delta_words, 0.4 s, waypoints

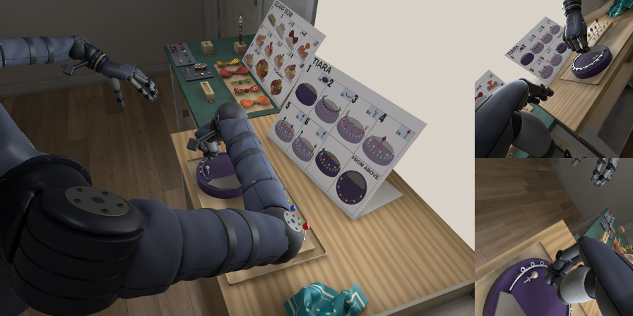R -69 653 751, 11 99 10, -65 0 76, 0, tips 15 56 115, 21 44 118, 5 45 115, -10 40 66, -21 39 60. L -313 593 951, 34 94 -8, -91 35 22, 96, tips 15 12 123, 21 -106 124, 4 -106 125, -13 -107 122, -28 -104 102. Base. Camera 738, 0 66 75, 100 -1 0

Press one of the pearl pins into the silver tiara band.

R right 4 away 4 tipnear 3 ccw 6 tipright 2 open 27t500468509i503522508m501521510r500501500l500500500 L right 0t500500500 B500500500
